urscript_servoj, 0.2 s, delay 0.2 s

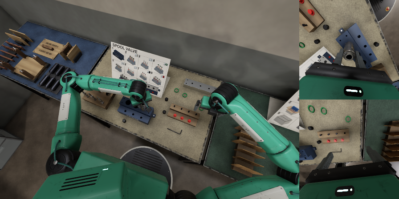R joints 100 58 -85 116 -79 100 -122, 505 -282 233, 0 0 -100, 0 -100 0, 110. L joints 87 31 -82 118 90 -97 -55, 470 72 150, 0 0 -100, -62 79 0, 36. Torso joints 595. Base. Camera 209 -113 942, 36 18 -92, 31 -95 -7
servoj([1.7486, 1.0201, -1.4860, 2.0184, -1.3846, 1.7422, -2.1233]) # right
rq_move(0) # right
servoj([1.5153, 0.5384, -1.4373, 2.0535, 1.5713, -1.6855, -0.9669]) # left
rq_move(171) # left
set_torso([0.595])
set_base([0.000, 0.000, 0.0000])

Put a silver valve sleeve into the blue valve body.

servoj([1.4752, 0.5424, -1.4652, 2.0555, 1.5185, -1.6582, -0.9723]) # left
rq_move(195) # left
set_base([0.000, 0.000, 0.0004])
